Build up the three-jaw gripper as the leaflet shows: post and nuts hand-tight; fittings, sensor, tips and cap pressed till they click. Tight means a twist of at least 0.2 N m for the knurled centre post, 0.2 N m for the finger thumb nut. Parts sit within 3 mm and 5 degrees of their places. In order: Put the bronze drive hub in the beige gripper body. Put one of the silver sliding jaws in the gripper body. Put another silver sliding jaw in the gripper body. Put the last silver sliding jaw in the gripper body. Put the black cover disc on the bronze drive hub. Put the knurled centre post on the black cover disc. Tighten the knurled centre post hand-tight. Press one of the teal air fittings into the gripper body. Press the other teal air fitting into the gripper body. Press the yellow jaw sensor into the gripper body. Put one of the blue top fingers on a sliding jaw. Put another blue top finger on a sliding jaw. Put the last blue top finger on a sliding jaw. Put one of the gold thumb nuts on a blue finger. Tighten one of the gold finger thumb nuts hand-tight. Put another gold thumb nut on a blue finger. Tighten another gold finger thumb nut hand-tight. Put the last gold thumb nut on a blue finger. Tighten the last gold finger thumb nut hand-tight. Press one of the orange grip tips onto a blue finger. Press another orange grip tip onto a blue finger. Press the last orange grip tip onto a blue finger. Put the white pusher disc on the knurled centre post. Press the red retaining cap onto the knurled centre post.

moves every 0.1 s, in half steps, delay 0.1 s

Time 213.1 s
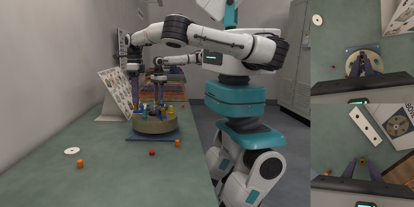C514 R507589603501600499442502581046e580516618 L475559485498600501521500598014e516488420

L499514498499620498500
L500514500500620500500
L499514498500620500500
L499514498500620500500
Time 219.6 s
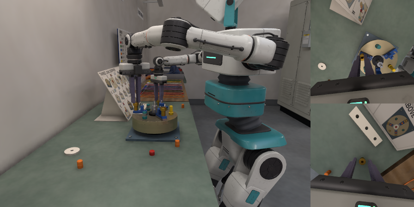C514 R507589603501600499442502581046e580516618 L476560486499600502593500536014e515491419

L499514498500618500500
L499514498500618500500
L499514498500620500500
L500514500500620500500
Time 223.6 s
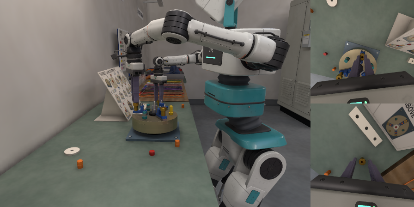C514 R507589603502600499442502581046e580516618 L475559483499600500460499591014e517485420

L500514500500542500500
L500514500500588500500
L500514500500606500500
L502514499500610500500
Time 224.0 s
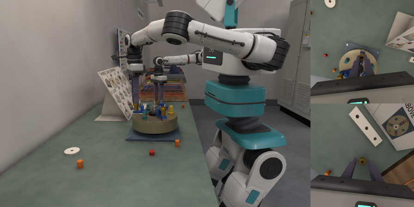C514 R507589603501600499442502581046e580516618 L475560484498600500480499598014e516486420

L502514499499610498500
L502514499499610498500
L502514499499610498500
L500514500500612500500
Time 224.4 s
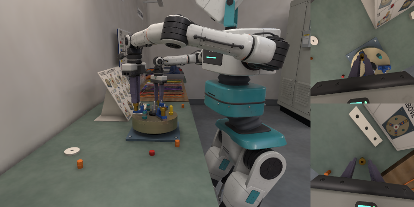C514 R507589603501600499442502581046e580516618 L476560486499600501565500576014e516489420

L500514500500612500500
L500514500499610498500
L500514500499610498500
L500514500500610500500
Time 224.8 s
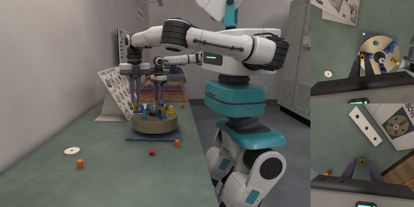C514 R507589603501600499442502581046e580516618 L477560487500600501599500515014e515491419

L500514500500610500500
L500514500500610500500
L500514500500610500500
L499514498500610500500
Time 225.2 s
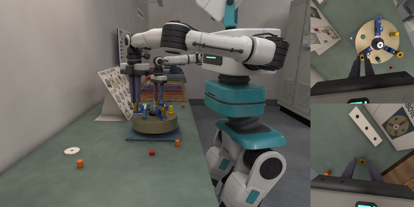C514 R507589603501600499442502581046e580516618 L479560486501600501579500439014e515493419

L499514498499610498500
L500514500500610500500
L500514500500610500500
L499514498500610500500
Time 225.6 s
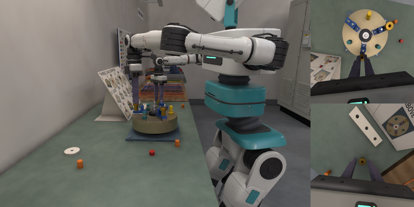C514 R507589603501600499442502581046e580516618 L480560484501600500500500400014e515495419

L496514498500610500500
L497512500500604500500
L497504500500566500500
L498496501500526500500
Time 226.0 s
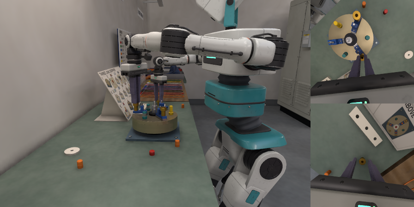C514 R507589603501600499442502581046e580516618 L479560483501600499436500423014e514496419

L498494501
L500494500
hold
hold
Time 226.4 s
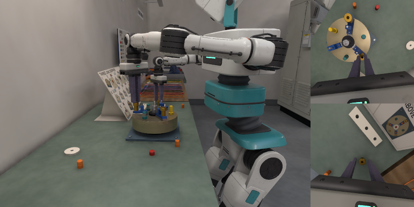C514 R507589603502600499442502581046e580516618 L479559482501600499428500431014e514496419

L500500500500454500520e502490499
L500500500500406500500
L500500500500390500500
L500502500500388500500
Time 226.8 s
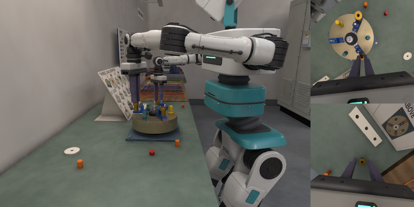C514 R507589603501600499442502581046e580516618 L479559483501600499455499410014e515495419

L500500500500388500500
L500500500500388500500
L500500500500388500500
L500500500500390500500
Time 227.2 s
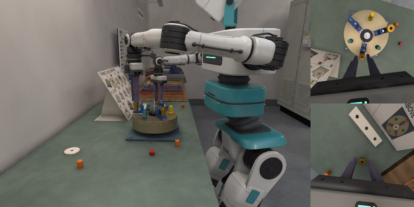C514 R507589603501600499442502581046e580516618 L479559485501600500537499407034e515493419

L500500500500390500500
L500500500500388500500
L500500500500388500500e504484499
L500500500500388500500
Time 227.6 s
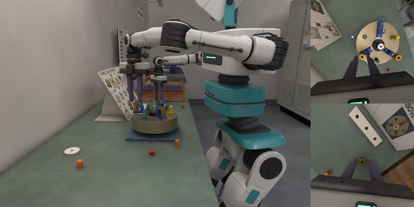C514 R507589603501600499442502581046e580516618 L478559486501600501594499466034e515492419

L501500502500388500500
L500500500501388502500
L500500500501390502500
L500500500500390500500
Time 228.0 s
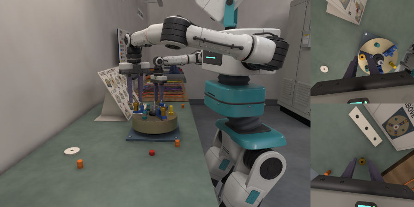C514 R507589603502600499442502581046e580516618 L476559486500600501588499548034e516489419

L498500501500388500500
L500500500500388500500
L500500500500388500500
L500500500500388500500
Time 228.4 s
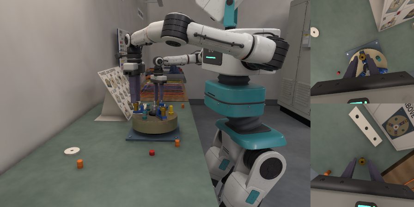C514 R507589603501600499442502581046e580516618 L475559485499600501523499597034e516487420

L500500500500388500500
L500500500500396500500e507480505
L500506500500436500500
L500510500500478500500
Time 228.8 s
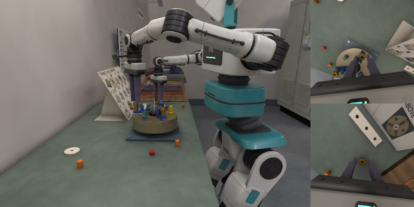C514 R507589603502600499442502581046e580516618 L475559483498600500440499580034e517483421

L500512500
L499512498
L500510500
L500506500
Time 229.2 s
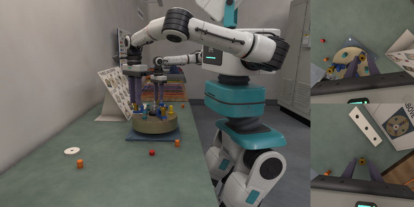C514 R507589603501600499442502581046e580516618 L475561483499600500437499577034e517484421

hold
hold
L500500500500500500466
hold
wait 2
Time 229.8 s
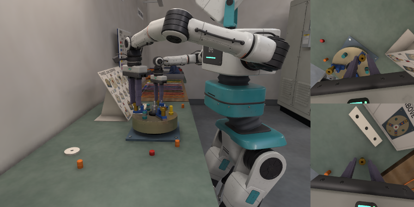C514 R507589603501600499442502581046e580516618 L475562483499600500437499577033e517484421

hold
hold
L500500500500504500500
L500500500500528500500
L499500498500556500500
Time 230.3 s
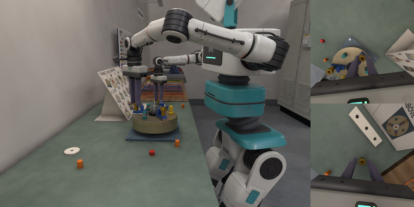C514 R507589603501600499442502581046e580516618 L475562483499600500438499578026e517484421

L500502497500568500500
L500502497500568500500
L500500500500484500500
hold
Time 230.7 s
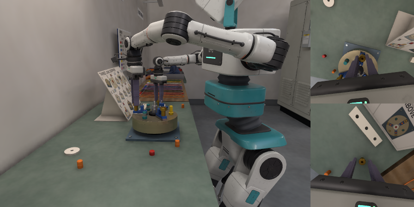C514 R507589603501600499442502581046e580516618 L475562483498600501476499597026e516486420

hold
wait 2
R500500500500500500460 L501500502500498500514
R500500500500500500460
R500500500500500500460
